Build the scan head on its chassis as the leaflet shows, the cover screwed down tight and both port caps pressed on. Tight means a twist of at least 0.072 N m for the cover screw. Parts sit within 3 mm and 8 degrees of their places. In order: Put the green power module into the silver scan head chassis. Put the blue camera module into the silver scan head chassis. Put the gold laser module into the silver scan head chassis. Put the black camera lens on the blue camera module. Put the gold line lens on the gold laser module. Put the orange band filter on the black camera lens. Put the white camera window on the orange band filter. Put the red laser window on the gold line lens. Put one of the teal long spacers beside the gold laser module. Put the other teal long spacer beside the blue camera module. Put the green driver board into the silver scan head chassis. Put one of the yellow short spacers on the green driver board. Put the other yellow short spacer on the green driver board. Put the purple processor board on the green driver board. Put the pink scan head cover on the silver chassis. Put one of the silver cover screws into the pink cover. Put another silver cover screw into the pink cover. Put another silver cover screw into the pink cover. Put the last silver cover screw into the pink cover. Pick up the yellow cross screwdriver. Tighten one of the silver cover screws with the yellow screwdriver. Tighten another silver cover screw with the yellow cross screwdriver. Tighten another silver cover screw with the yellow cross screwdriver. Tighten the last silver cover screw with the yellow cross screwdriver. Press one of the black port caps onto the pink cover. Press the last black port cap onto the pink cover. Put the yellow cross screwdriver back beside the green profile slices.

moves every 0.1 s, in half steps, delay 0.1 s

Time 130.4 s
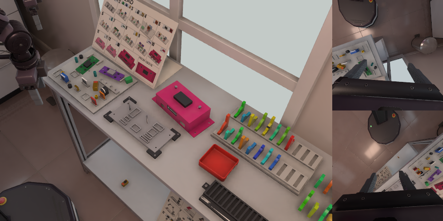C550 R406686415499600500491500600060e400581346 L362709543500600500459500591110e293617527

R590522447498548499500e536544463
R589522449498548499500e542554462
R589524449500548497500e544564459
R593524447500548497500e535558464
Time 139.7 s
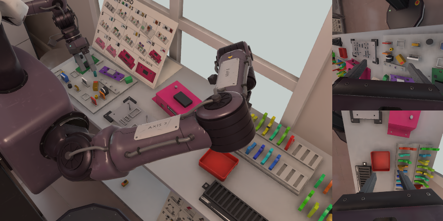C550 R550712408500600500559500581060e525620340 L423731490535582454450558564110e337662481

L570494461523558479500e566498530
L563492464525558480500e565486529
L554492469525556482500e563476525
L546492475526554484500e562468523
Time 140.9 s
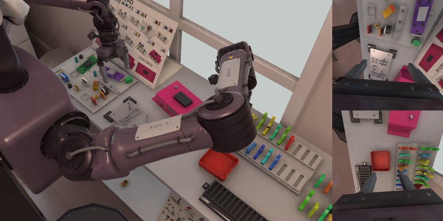C550 R550712407500600500559500581060e525619340 L451727481511596473563514576110e371642492

L495484525522530502500e528456492
L494486528520526503500e527458490
L494484526517522502500e524462490
L494484523515520503500e522468490
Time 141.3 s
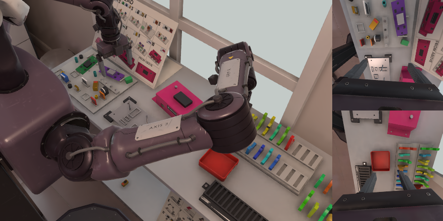C550 R550713407500600500559500581060e525620340 L451724486504599488579504561110e376632490

L493486522514516504500e522472490
L492488520511512503500e516478492
L494490514508510502500e512484493
L494492510505508502500e512492496
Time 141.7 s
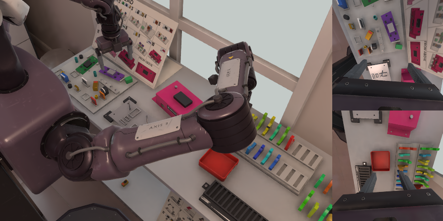C550 R550713407500600500559500581060e525620340 L450721491501600497586500550110e379625488

Le510494497
hold
hold
hold
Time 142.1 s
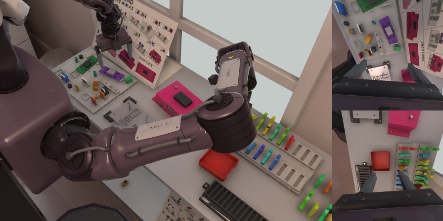C550 R550712407500600500559500581060e525620340 L449720493500600500588500547110e379623487

hold
hold
L496498497
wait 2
L501508502502500499460
L506524506502500499460
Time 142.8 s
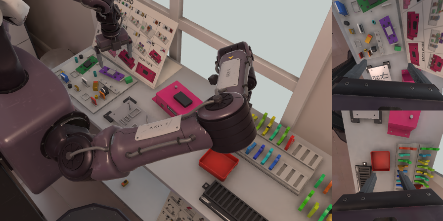C550 R550712407500600500559500581060e525620340 L449720493500600500588500547110e379623487

L515560519500500500460
L525594530501500502460e552564513
L530610534501500502460e557582513
L527604533502500499460e551582507
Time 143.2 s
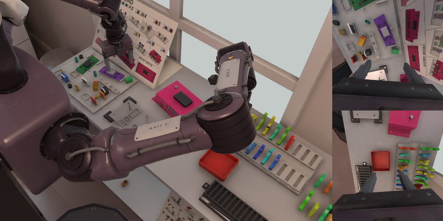C550 R550712407500600500559500581060e525620340 L453733497500600500588500547080e386631489

L517572523501500497472
L506538508
L501512502
hold
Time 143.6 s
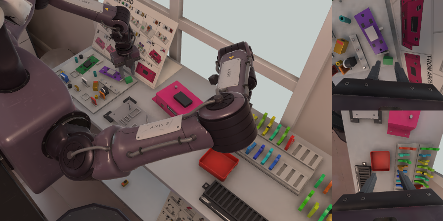C550 R550713408500600500559500581060e525620339 L458749502500600500588500547037e393643490

hold
hold
hold
hold
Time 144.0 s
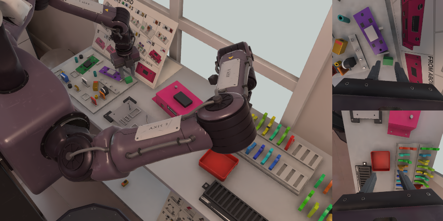C550 R550712407500600500559500581060e525620340 L457750502500600500588500547037e393643490

L499502498
L500510500
L499520498
L497528499
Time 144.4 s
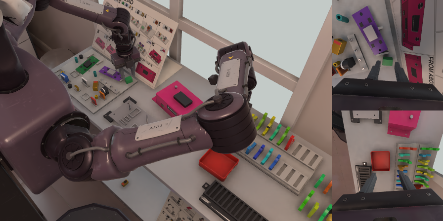C550 R550712407500600500559500581060e525620340 L458751502500600500588500547037e393644490

L497524499
L497514499500500500500
hold
hold
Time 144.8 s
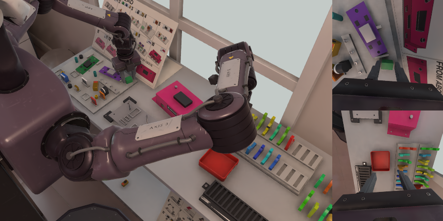C550 R550713407500600500559500581060e525620340 L458756502500600500588500547037e395647490

L497498499500500500462
hold
hold
hold
hold
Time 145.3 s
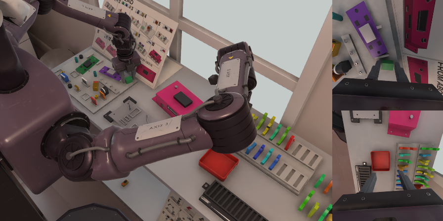C550 R550712407500600500559500581060e525620340 L458756502500600500588500547037e395647490

hold
hold
hold
L499484498
L500466496500502500500
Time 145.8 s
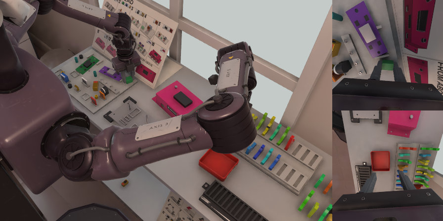C550 R550712407500600500559500581060e525620340 L458756502500600500588500547029e395647490

L500442479500510500500
L503424460500522500500
L511432424500540500500
L517454391500556500500e525460487
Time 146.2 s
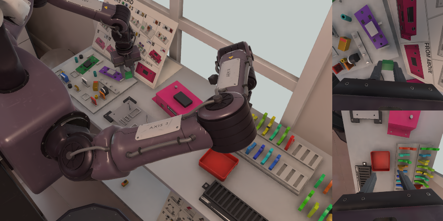C550 R550712407500600500559500581060e525620340 L459743496501600500593499536029e392641490

L520478376501566502500e543474484
L522492371501572502500e553486481
L522500368498572501500e562490476
L522502371498570501500e568492470
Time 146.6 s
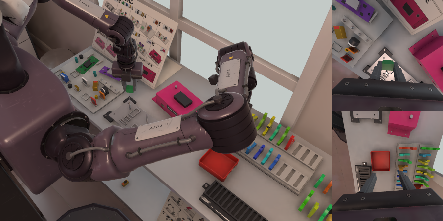C550 R550713407500600500559500581060e525620340 L464739468500600501599501485029e399634487

L519512374500568500500e574502465
L516530382499564498500e576512459
L514546411499548498500
L508556443500530500500
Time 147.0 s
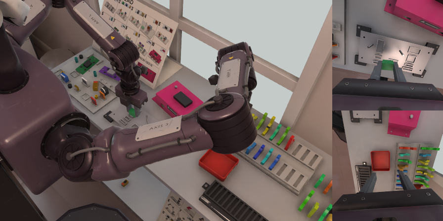C550 R550713407500600500559500581060e525620340 L468743442500600501580501439029e415634479

L502546474500514500500
L497526495499504498500
L496510502
L496502500
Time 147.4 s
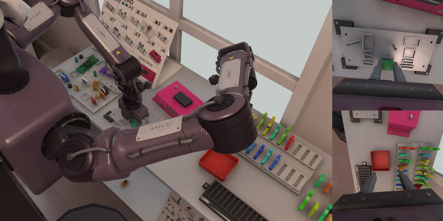C550 R550713407500600500559500581060e525620340 L469752437500600501573501432029e422640475

L497498499500500500500
L497498499
hold
L498500501
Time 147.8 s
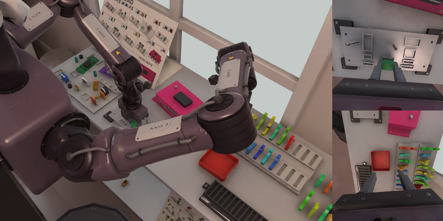C550 R550712407500600501559500581060e525620340 L469752437500600501573501432029e422640475

L499500503498500501500
L498502501
L498506501
L497508499
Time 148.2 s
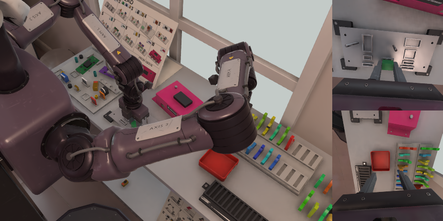C550 R550713407500600500559500581060e525620340 L469753437499600500573500432029e422640475

L497508499
L497508499
L497508499
hold
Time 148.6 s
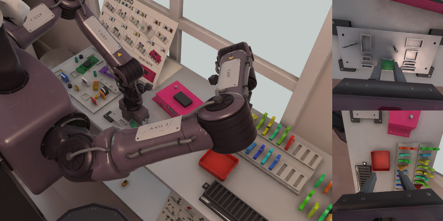C550 R550713407500600500559500581060e525620340 L469755437499600500573501432029e422642475

L497500499
hold
hold
L497500499500500500510
L497500499500500500507
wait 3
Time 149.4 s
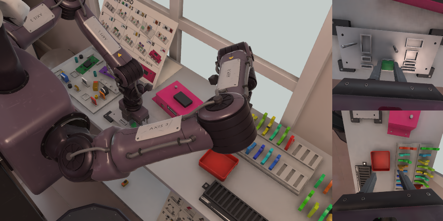C550 R550713407500600500559500581060e525620340 L469755437500600500573500432036e422642475

hold
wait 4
L496498502
hold
L496498502
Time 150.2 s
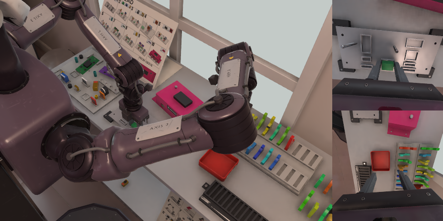C550 R550713407500600500559500581060e525620340 L469755438499600500573500432036e422642475

hold
hold
L497486499
L497470499
L496448500
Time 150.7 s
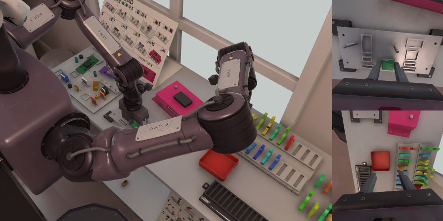C550 R550713407500600500559500581060e525620340 L469754438499600500573501432036e422641475

L490434503
L475446518
L455474535500500500508e454474525
L430494556e431482537
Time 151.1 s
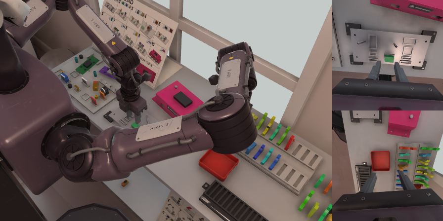C550 R550713407500600501559500581060e525620340 L467742439500600500573500432036e417634478

L409502571e409486542
L399504579
L397504580e379512540
L397504580e361540536
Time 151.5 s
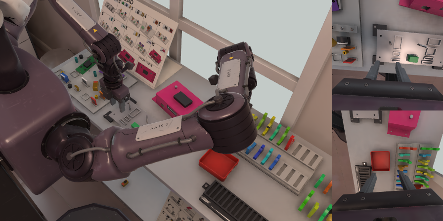C550 R550713407500600500559500581060e525620340 L450742454500600500573500432044e397631486

L397506580e353556522
L397506582e352546502
L397504582e360540484
L397504580
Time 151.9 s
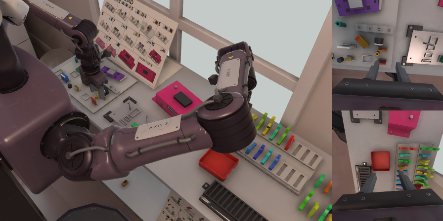C550 R550712407500600500559500581060e525620340 L427743472500600500573500432044e364640491

L397504580
L397508580
L402510580
L409510571
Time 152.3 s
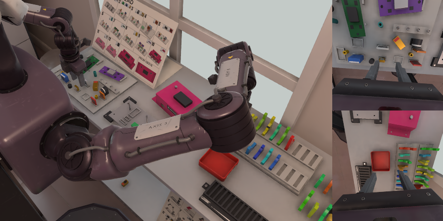C550 R550712407500600500559500581060e525620340 L405745490500600500573500432044e338647482

L422506562
L447502540
L472498520
hold
